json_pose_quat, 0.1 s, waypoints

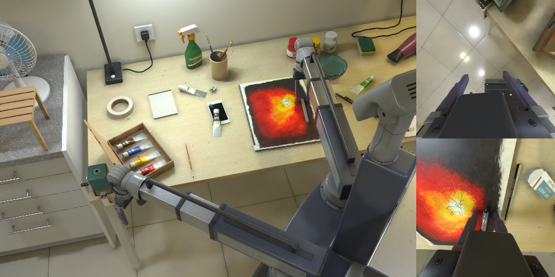R 403 -584 776, -22 28 -94, -79 -61 0, 34. L 670 232 761, 0 0 -100, 9 -100 0, 80. Camera -117 711 2222, 40 -49 -78, -82 -57 -7
{"right": {"position": [0.403, -0.584, 0.776], "rotation": [0.079, -0.883, 0.433, 0.162], "gripper": 0.034}, "left": {"position": [0.670, 0.232, 0.761], "rotation": [0.001, -0.999, -0.048, -0.002], "gripper": 0.080}}

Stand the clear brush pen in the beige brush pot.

{"right": {"position": [0.403, -0.583, 0.777], "rotation": [0.080, -0.883, 0.434, 0.161], "gripper": 0.009}, "left": {"position": [0.670, 0.233, 0.762]}}
